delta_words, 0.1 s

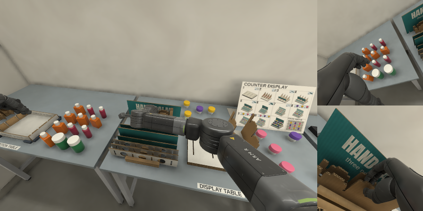R -46 520 537, 18 93 31, 18 -34 92, 10, tips 15 34 125, 24 59 125, 7 59 125, -10 40 66, -22 39 59. L -448 276 254, 0 100 0, 6 0 -100, 96, tips 15 12 123, 21 -106 124, 4 -106 125, -13 -107 122, -28 -104 102. Base. Head -3 39. Camera 1491, 0 62 78, 100 0 0

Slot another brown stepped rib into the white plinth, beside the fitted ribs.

R right 0 close 10t500506500i500495500m500495500l500500500 L right 0 B500500500
